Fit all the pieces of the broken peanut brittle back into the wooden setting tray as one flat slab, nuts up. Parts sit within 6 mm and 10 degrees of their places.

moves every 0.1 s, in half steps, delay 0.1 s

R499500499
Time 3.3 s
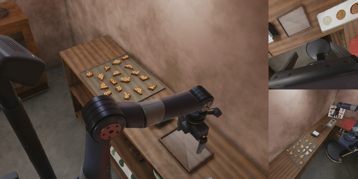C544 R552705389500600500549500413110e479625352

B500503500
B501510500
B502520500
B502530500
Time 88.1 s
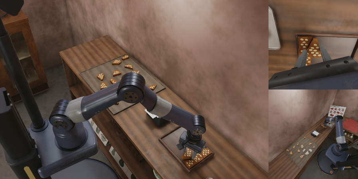C544 R565771415499600500419500558043e496665422

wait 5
R497498500
hold
hold
R496500501
R494500503
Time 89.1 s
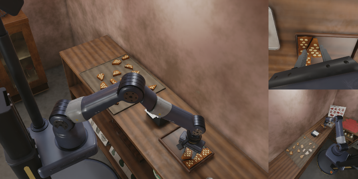C544 R565772415499600500419499558043e496665422

R496500501
R499502501
R499504501
R497504500
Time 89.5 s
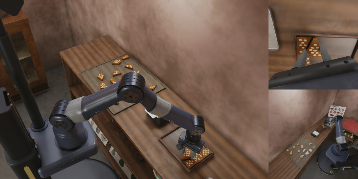C544 R564772415499600500419499558043e496665422

R497506500
R499508501
R500508500
R500506497
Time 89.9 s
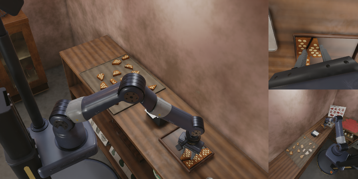C544 R564774415499600500419499558043e496665422

R499502496
R499500496
R499500496
R499500496
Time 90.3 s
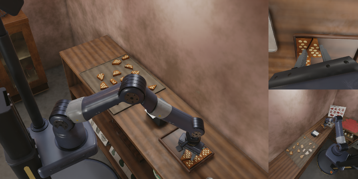C544 R564775415499600500419499558043e497666422

hold
hold
hold
R500500500499502499500
hold
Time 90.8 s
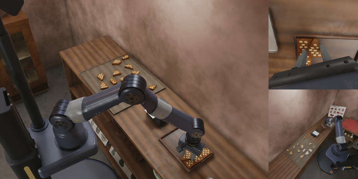C544 R565775414500600500419500559043e497667422

R500500500
R500498500500500500515
R500498500500500500510
hold
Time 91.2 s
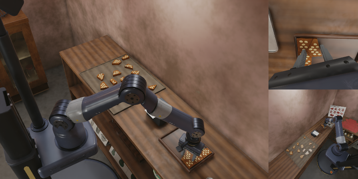C544 R565776414500600499419500559052e497667422

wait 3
R497494500
R499490499
R499480499
R500470500
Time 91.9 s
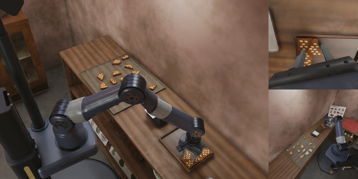C544 R565775414500600499419500559052e497666422

R498462504501494499500
R495458512500488500500
R490456525500482500500
R487458539500478500500
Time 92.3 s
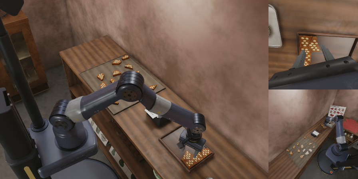C544 R565767415500600500417500555052e494662423

R483462553500472500500
R481470566501468501500
R478478571501466501500
R476486572500466500500
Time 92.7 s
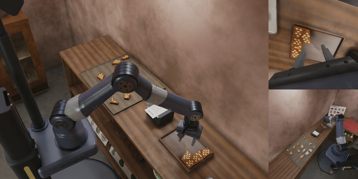C544 R562759427500600500407500537052e490656429

R479490570500466500500
R479494567500464500500
R478496565500464500500
R480496564500464500500
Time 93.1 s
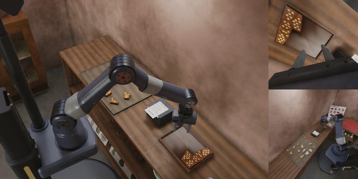C544 R557757442500600500401500511052e486652436

R480498561501464501500
R480498561503464500500
R480496561501464499500
R480494561500464500500
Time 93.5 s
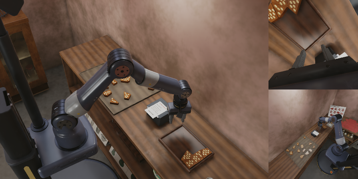C544 R553757456500600500401500483052e484651443

R477494561500466500500
R476494560500466500500
R477496558500464500500
R478498560501464501500
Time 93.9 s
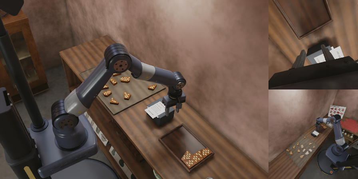C544 R548756470500600499410500457052e481650449

R480500558501464501500
R480500558500464500500
R480500558500466500500
R480498558501464499500
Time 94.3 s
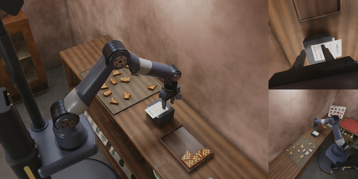C544 R544756483500600499425500434052e479650456

R481498560503464500500
R483496561501464501500
R481498560500466500500
R478500563500464500500
